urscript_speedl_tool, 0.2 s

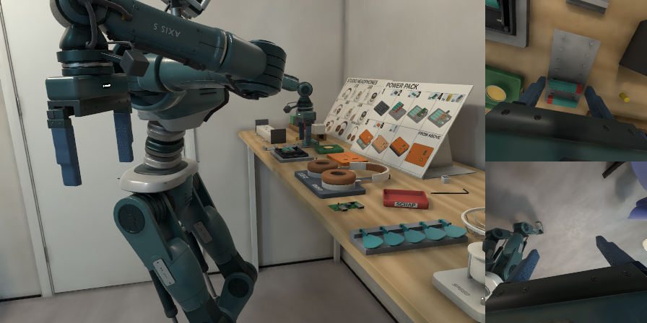R -202 124 515, 0 100 0, -27 0 -96, 110. L 254 317 1616, 0 100 0, -17 0 99, 76. Base. Camera 1200, -1 24 97, 100 4 0

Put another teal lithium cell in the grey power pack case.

speedl(in_tool([0.000, 0.000, 0.000, 0.00, 0.00, 0.00]), a=5) # right
rq_move(0) # right
speedl(in_tool([0.001, 0.001, 0.010, 0.00, 0.00, 0.00]), a=5) # left
rq_move(79) # left
set_base([0.000, 0.000, 0.00])
